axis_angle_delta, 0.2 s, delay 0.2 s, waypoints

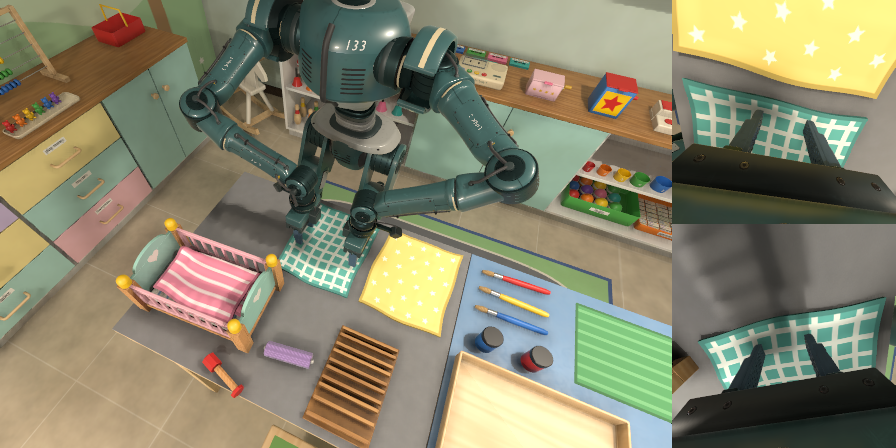R 350 57 31, 1 0 -100, -100 -8 -1, 56. L 335 222 31, 0 0 -100, 100 9 0, 57. Base. Camera 806 393 846, -52 -27 -81, -50 86 4

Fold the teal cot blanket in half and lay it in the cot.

right position: -0.1 -0.2 -1.9
left position: 0.0 -0.2 -1.9; rotation: 0.15 -0.95 0.27 0.1
base: 0.0 0.0 0.0
